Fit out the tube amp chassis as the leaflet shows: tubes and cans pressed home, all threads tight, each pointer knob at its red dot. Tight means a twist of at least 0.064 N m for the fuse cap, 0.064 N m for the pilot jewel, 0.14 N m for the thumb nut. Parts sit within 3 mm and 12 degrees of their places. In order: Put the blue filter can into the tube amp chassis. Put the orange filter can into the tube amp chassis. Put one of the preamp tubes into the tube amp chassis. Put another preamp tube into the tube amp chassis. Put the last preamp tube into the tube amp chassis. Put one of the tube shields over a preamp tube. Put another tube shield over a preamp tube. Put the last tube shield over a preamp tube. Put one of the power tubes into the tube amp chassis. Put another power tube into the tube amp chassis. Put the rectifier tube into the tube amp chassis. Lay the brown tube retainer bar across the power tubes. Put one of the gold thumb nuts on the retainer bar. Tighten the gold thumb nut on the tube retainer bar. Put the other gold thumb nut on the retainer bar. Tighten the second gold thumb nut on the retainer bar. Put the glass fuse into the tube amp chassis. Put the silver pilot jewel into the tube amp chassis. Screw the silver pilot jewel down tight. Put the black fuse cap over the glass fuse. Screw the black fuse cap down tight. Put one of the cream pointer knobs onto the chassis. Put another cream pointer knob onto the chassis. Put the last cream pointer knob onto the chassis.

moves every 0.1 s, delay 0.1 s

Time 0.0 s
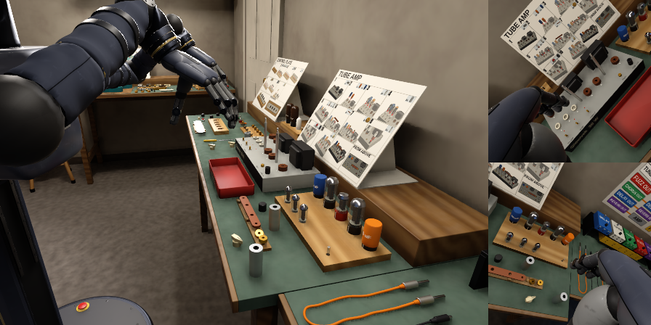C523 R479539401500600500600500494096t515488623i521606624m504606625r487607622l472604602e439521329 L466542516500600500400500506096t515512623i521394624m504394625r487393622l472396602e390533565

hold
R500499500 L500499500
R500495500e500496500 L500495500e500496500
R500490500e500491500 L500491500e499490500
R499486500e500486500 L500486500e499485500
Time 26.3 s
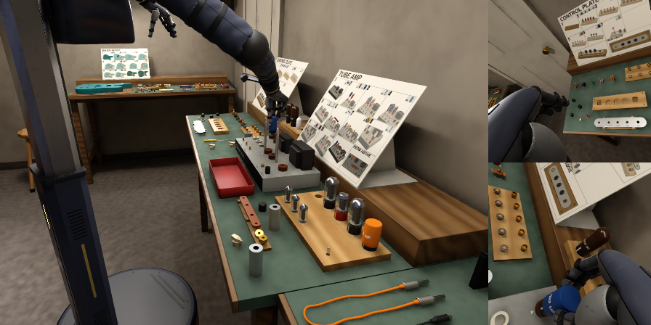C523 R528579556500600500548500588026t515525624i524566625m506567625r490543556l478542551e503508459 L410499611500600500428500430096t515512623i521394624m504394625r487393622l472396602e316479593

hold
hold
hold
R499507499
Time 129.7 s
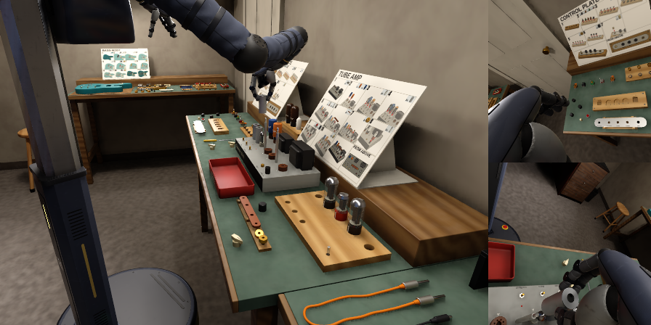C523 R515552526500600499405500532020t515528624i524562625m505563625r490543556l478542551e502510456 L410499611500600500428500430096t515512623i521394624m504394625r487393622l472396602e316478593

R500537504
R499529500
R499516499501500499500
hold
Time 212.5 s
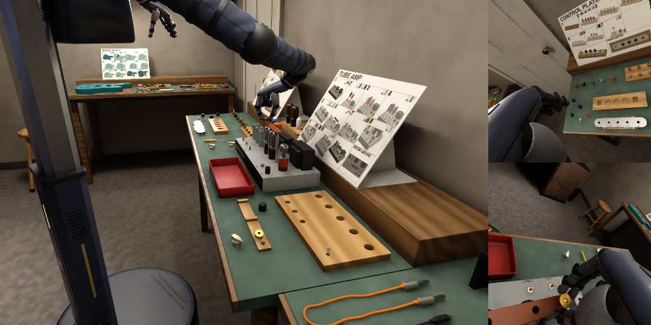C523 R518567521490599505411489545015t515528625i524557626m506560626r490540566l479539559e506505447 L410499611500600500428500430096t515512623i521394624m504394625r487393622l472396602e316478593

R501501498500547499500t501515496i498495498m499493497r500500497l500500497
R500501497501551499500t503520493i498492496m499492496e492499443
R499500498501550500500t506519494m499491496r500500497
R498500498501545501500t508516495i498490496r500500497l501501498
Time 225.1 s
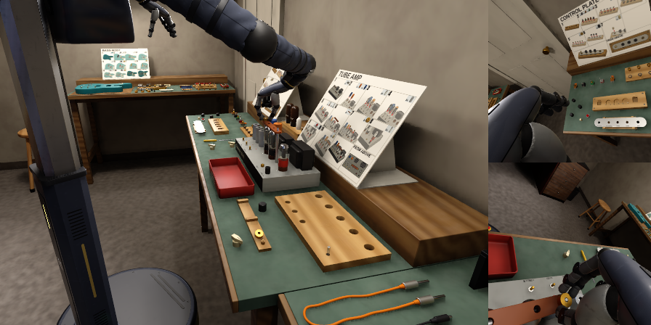C523 R518568521490599505411489544015t515530624i524559626m507561626r490540566l478539559e507504447 L410499611500600500428500430096t515512623i521394624m504394625r487393622l472396602e316478593

R501501499500525500500t500509498i499497498m500497498r500500499
R500501498500544500500t501515496i498494497m500493497r500500497l501500497
R500500498500550500500t502518495i498491497m499492497
R499501498500549500500t507517495r500500497
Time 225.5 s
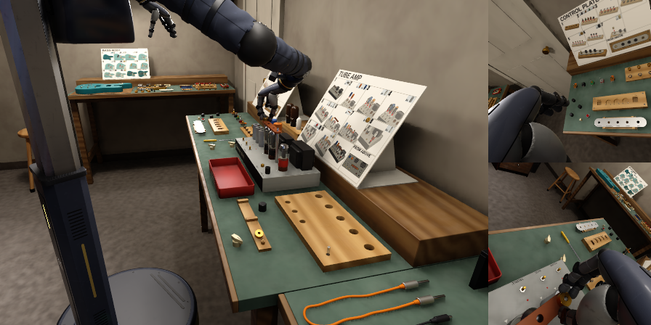C523 R518568521494600508438490577013t510532624i524559625m506560625r490540564l479539558e506505435 L410499611500600500428500430096t515512623i521394624m504394625r487393622l472396602e316478593

R499500498500545500500t511515496i498489497m499492497r500500497l501500498e495491461
R497500498501540500500t513513496i498487495l500500498e493496471
R495500498501537501500t515511497i497486495m500497499r500500497l500500498e483512479
R494501498501537501500t513512496i497484494m500498500r500500497l500500498e475525486
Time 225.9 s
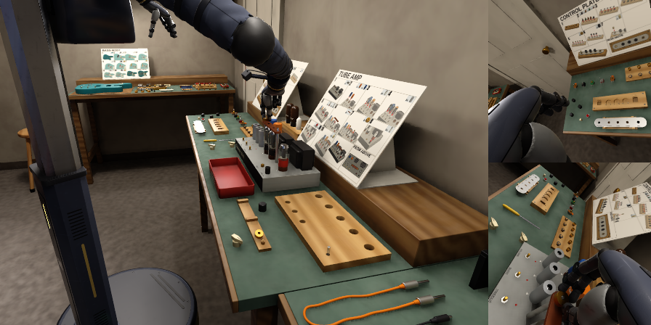C523 R519568521500600510495490599005t509536622i525560626m505553623r490540561l479540555e503503419 L410499612500600500428500430096t515512623i521394624m504394625r487393622l472396602e316478593

R494501499500537500500e471532494
R494501500500537500500t513513496i497485495r500501497l500501498
R494501502500543500500
R494501502500551500500t514513496i496483494
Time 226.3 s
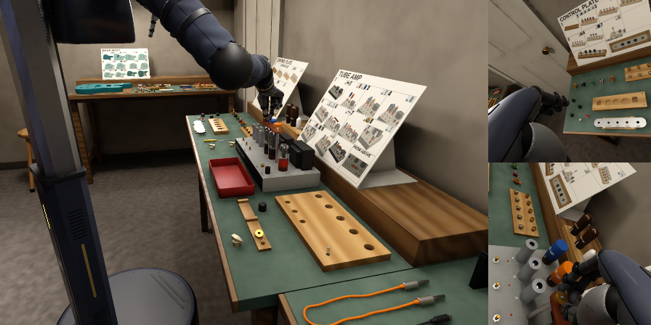C523 R519568521505599509548489587005t510536623i525560626m505553623r490540558l479540553e492515416 L410499611500600500428500430096t515512623i521394624m504394625r487393622l472396602e316478593

R495501502500556500500m501500500r500501499l500501499
R496501503500557500500e455539555
R496501505499557500500i496484494m500498499r499501499l500501499e463527564
R497501505499557500500e473516569
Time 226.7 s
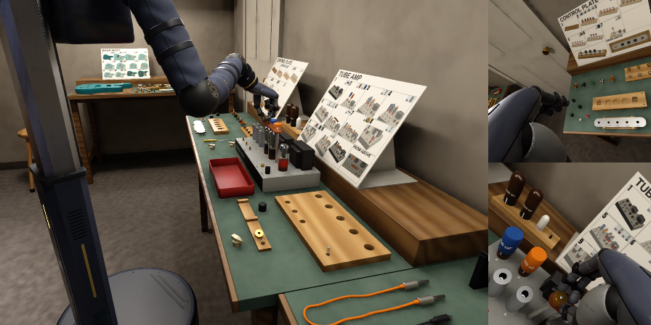C523 R519568520510599504596490526006t511535623i525560626m506552623r490541557l478541551e472534431 L410499611500600500428500430096t515512623i521394624m504394625r487393622l472396602e316478593

R498500505499557500500e481505570
R500500505499556500500t511514496r500501500e486497571
R500500506499542500500t506507499i498492498e491493554
R501500505499520499500t500501500i500501500m500501500r500499500
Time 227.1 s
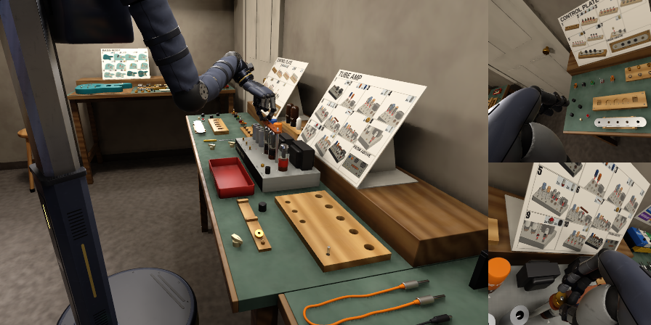C523 R518568520508600495585490449005t511534623i525559626m506550622r490542556l478542551e463537459 L409499611500600500428500430096t515512623i521394624m504394625r487393622l472396602e316478593

Rt500499500i500502500m500502501r500499500
Rt501497500i500503500m500504501
Rt502496500i500504500m500505501
Rt503491500i500509499m501515502r500499502l500499502
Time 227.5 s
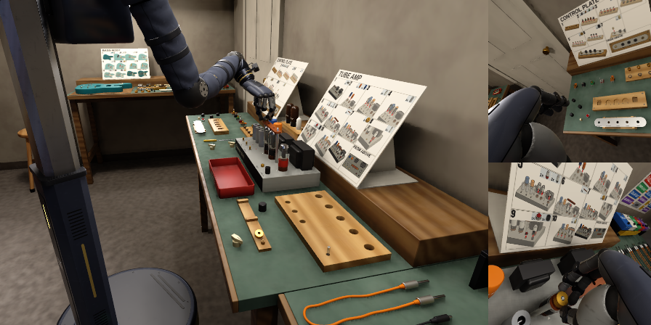C523 R518568521509599494580489441010t510532624i525562627m505552622r490541556l478542551e462536465 L409499611500600500428500430096t515512623i521394624m504394625r487393622l472396602e316478593

Rt504488500m501518502r500499506l500499503
Rt503493500i499505499m501520502l501497504
Rt502499501m500508502l501499505
Rm500501501r500500502
